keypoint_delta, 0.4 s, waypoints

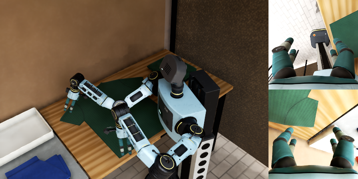R -462 1186 1315, -35 93 7, -20 0 -98, 103, tips 19 -60 132, 19 59 132, -19 59 132, -19 -59 132. L -99 1082 890, 1 100 0, -20 0 98, 103, tips 19 60 132, 19 -60 132, -19 -60 132, -19 59 132. Base. Camera 1364, -3 64 77, 100 4 0

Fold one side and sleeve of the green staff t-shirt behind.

R471534520484493491487493517t500509499i500493498m500493498r500507498 L487555552532499495467500508t500495499i500503499m500503499r500497499 B500500500
